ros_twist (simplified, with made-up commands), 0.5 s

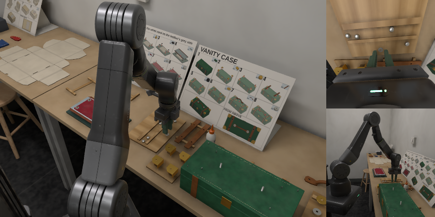R 422 293 40, 0 0 -100, 90 44 0, 21. Base. Camera 9 -428 834, 37 68 -64, 88 -48 0

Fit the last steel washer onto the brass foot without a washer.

twist: {linear: {x: 0.001, y: 0.000, z: -0.039}, angular: {x: 0.02, y: 0.00, z: 0.02}}
gripper: {position: 0.021}
cmd_vel: {linear: {x: 0.000, y: 0.000}, angular: {z: 0.000}}
